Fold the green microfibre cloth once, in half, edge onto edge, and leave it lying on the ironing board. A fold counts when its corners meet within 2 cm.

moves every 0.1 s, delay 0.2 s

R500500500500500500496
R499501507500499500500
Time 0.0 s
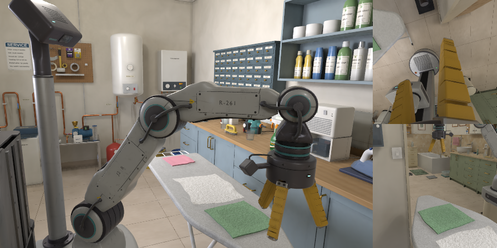C511 R552574365500600500536500407101e490522387

R498502517500498500489
R497503529500497500500
R497506538500495500485
R496509545500494500500
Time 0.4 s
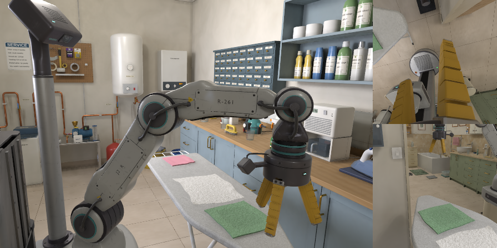C511 R552575370500600500538500407094e489521389

R495513549500494500490
R495516550500494500500
R495519549500494500488
R495522548500494500500
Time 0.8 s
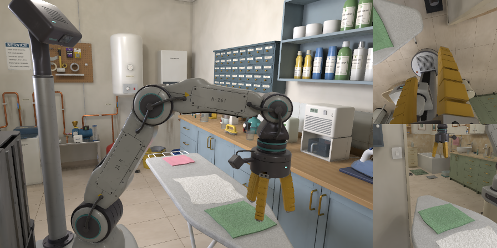C511 R550580390500600500546500411076e484517397

R495525547500495500490
R496528545500495500500
R496530543500495500491
R496532541500495500500
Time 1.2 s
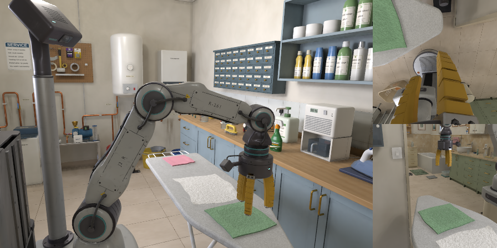C511 R548590412500600500553500415062e483516405

R496534540500495500492
R497537536500495500500
R498540532500496500495
R498540526500497500500
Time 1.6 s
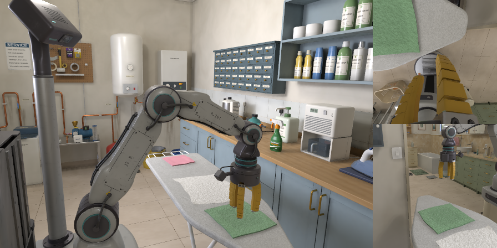C511 R546604430500600500560500420051e486519413

R498536519500497500500
R499530513
R499524509500499499500
R499515506
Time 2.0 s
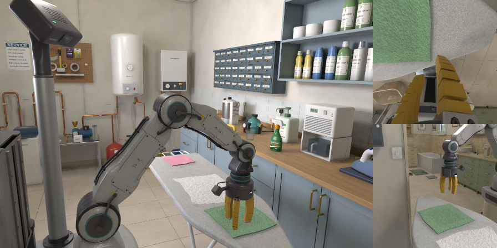C511 R545621440499600500563500423048e492524420

R500506502500500499497
R500501499500500500500
hold
hold
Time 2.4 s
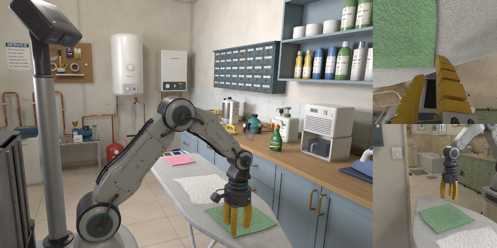C511 R545627443500600500564500423048e495527423

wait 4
R500501500
R500503502
R500504503
R500504503
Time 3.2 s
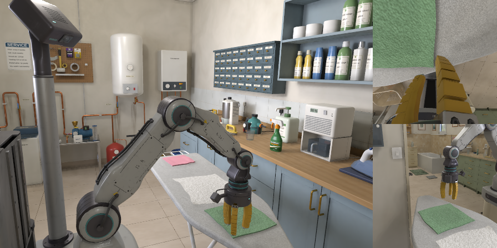C511 R545627443500600500564500423047e495527423

R500504502
R499505502500499500500
R499505503
R499505503
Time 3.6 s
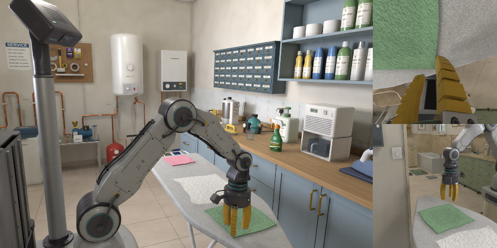C511 R545628444500600500564500423047e496528424

R500504503
R500504502
R500504502
R499505502
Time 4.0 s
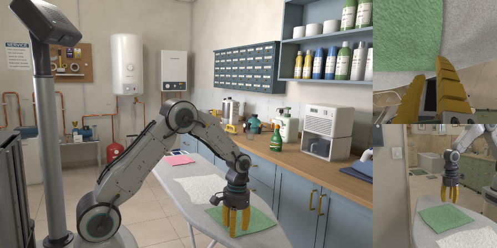C511 R545631446500600500565500424047e497529425

R499505502
R500505501
R500505500
R500505499
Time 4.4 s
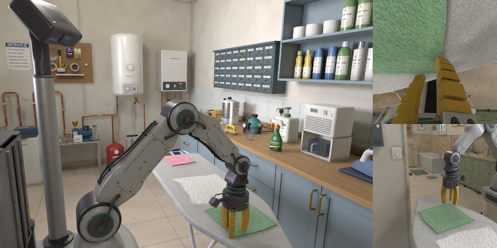C511 R544633447500600500564500424047e497530426

R500505499
R501505499
R500505499
R500507499
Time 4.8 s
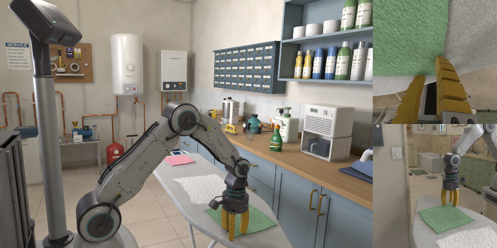C511 R544635447500600500565500424046e499531427

R500500499
R500499499
hold
hold
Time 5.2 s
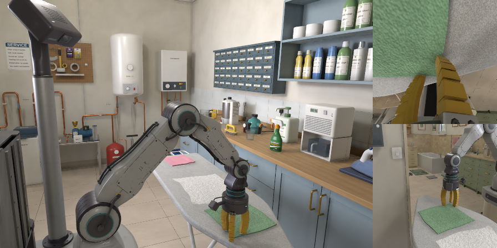C511 R544635447500600500565500424046e498531426

hold
hold
R501502500500500500490
R501504500500500500490
R501504501500500500490
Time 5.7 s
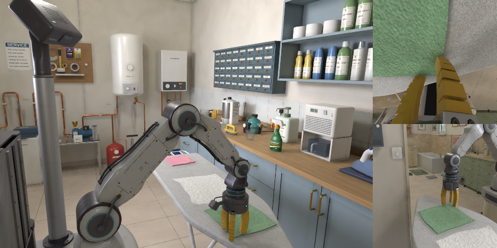C511 R544635447500600500565500424046e498531426

hold
R501503502
R500504502500500501490
R500504501500500501490
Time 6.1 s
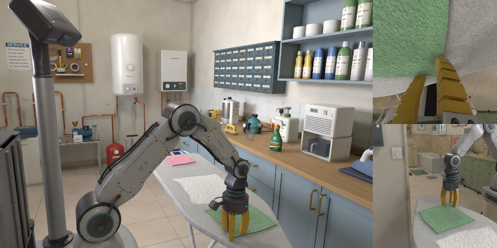C511 R545635447500600500564500423043e499531427

R500504501500499501490
R500504502500499500490
R500504502
R501504502500500501500
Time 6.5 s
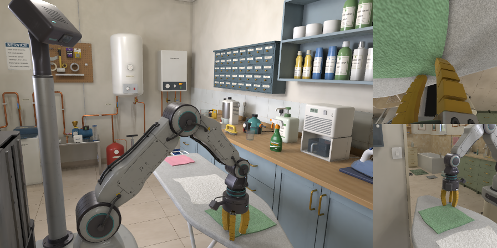C511 R545635448500600500565500424038e499531427

R501504502
hold
hold
R499504501500500501490
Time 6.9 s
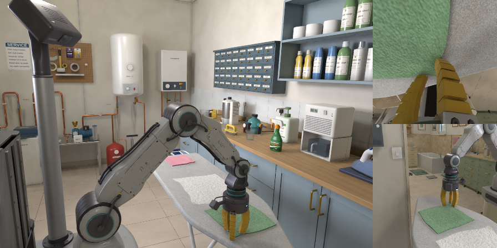C511 R545636448500600500565500424036e499532427

R499504500500500501490
R499504500500500501490
R499504499500500501490
R499504499500500501490
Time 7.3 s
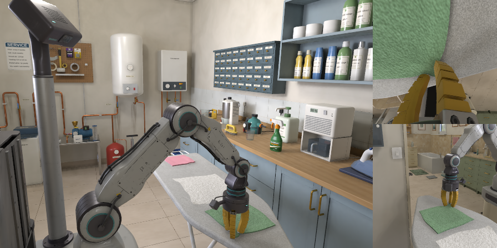C511 R545636449500600500565500424024e499532428

R499504499500500501492
R499503499500500500494
R500502499
R501496502500500501497
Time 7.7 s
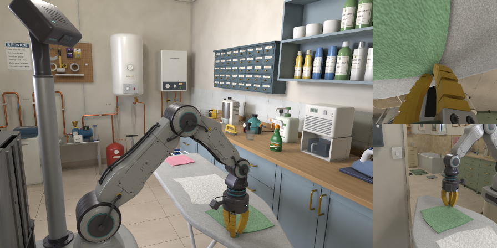C511 R545636449500600500564500424010e499532428

R503488507
R507480512
R508476514500500500505
R505485509
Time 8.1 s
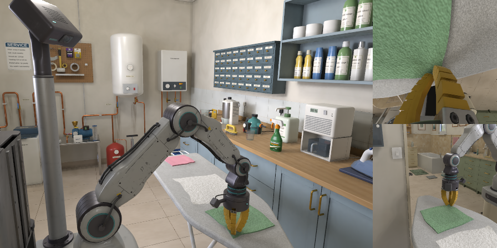C511 R546634450500600500564500424002e499532428

hold
hold
R499501495500500500512
R497503492500500500523
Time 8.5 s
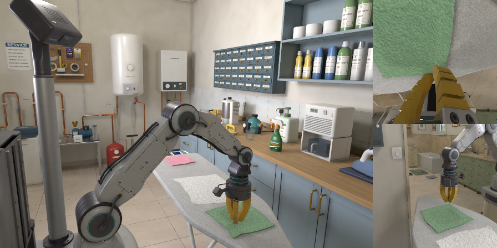C511 R548627454500600500564500424001e498531429

R496503491
R496504491500500500519
R497504490
R497504490500500500514
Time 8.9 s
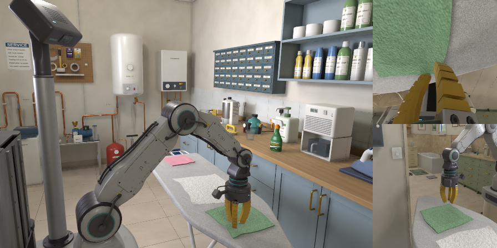C511 R547628452500600500564500424024e497531428

R497503491
R497503492
R498502494
hold
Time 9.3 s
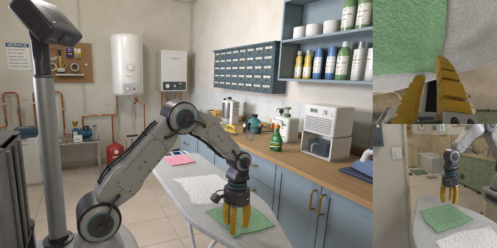C511 R546630448500600500564500424048e497530426

R500500499
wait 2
R500502500
R500504500
R499506499
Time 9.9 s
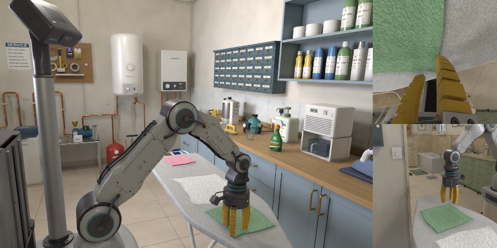C511 R545631447500600500564500424048e497529426

R499506499
R500505499
R501505499
R500505499
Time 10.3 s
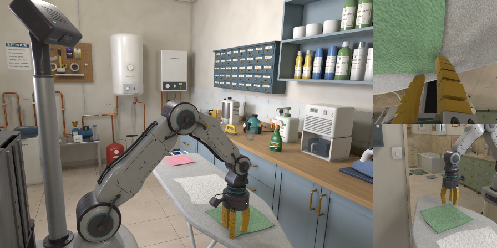C511 R545633447500600500564500424048e498530426

R500505499
R500505500
R500506500500500500497
R500500499
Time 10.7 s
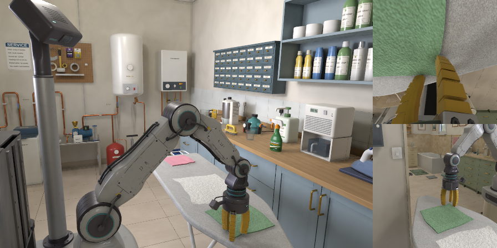C511 R545635447500600500564500424048e499531426

hold
hold
hold
hold
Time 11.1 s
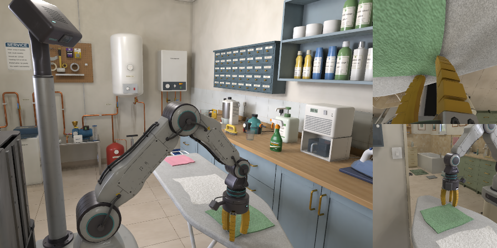C511 R545635447500600500564500424046e499531426

hold
R500502500500500500490
R500503500500500500490
R500503500500500500490
